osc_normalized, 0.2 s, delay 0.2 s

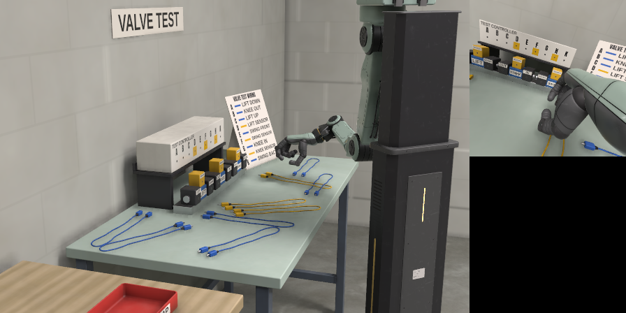R 577 86 92, -3 50 -87, 72 62 33, 12, tips 22 34 129, 23 77 130, 8 52 90, -13 48 80. Base. Camera -1643 1250 748, 89 -38 -24, -39 -92 -1

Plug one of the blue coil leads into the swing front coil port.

[-0.292, -0.161, -0.075, -0.095, 0.103, 0.026, 0.79, 0.000, 0.000, 0.000, 0.000, 0.000, 0.000, 0.000, 0.000, 0.000, 0.000, 0.000, 0.000, 0.000, 0.000, 0.000]
